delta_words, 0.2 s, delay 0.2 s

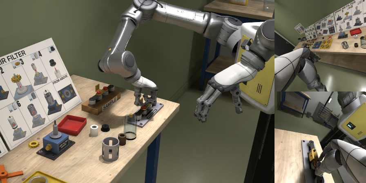R 67 690 1287, 0 100 0, 93 0 37, 0, tips 18 41 122, 19 61 123, 7 47 80, -11 44 71. L 250 469 863, 0 100 0, 94 0 35, 104, tips 9 10 133, 25 -112 135, 6 -113 135, -11 -113 131. Base. Camera 745, 2 44 90, 100 -6 0

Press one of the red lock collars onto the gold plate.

R down 6t500500500i500501501m500500500r500500500 L right 0 tipaway 0 B500500500
